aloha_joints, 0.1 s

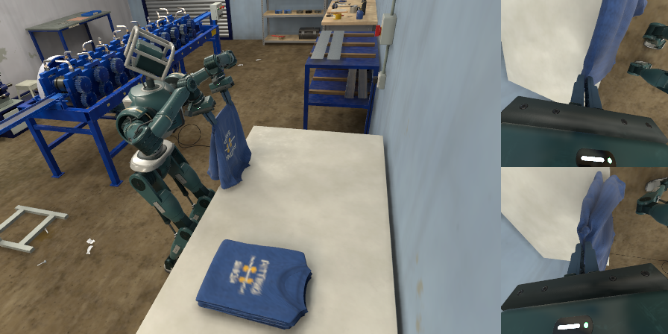R joints 110 47 -73 124 -76 89 -11, 374 -107 1153, 32 27 -91, -94 0 -33, 4. L joints 113 38 -77 120 -79 97 -6, 381 96 1151, 34 -9 -94, -94 0 -34, 4. Torso joints 385. Base. Camera 922 -1299 1817, -25 77 -58, 96 26 -7
[1.979, 0.661, -1.338, 2.096, -1.383, 1.688, -0.111, 0.04, 1.922, 0.821, -1.271, 2.163, -1.335, 1.555, -0.197, 0.04, 0.385, 0.000, 0.000, 0.000]

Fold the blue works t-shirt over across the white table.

[1.972, 0.663, -1.340, 2.103, -1.389, 1.684, -0.108, 0.00, 1.916, 0.825, -1.278, 2.173, -1.342, 1.547, -0.194, 0.00, 0.407, 0.000, 0.000, 0.000]
